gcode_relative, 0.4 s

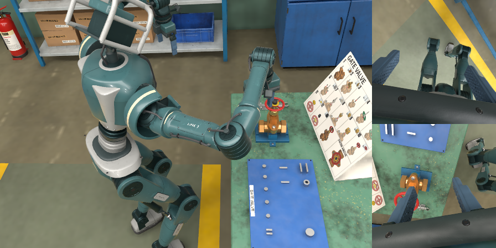R 394 -347 272, 1 0 -100, -97 24 -1, 60. L 313 161 287, 0 0 -100, 0 -100 0, 110. Base. Camera -250 -1054 1196, 31 62 -72, 84 -53 -9

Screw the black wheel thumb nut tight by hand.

T1 G91 G1 X-6.5 Y-3.0 Z1.5
